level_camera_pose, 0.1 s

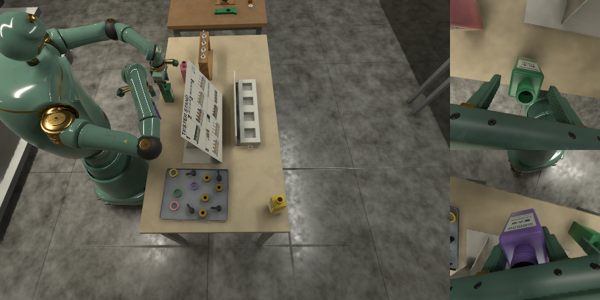R -365 878 665, 0 100 0, -47 0 88, 51. L -344 956 871, 0 100 0, -6 0 -100, 80. Base. Camera 1071, -3 89 45, 100 3 0
R409720416500600500453500588051 L414739468500600500494500400080 B500500500

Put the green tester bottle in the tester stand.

R409719416500600500453500588045 L414745468500600500494500400080
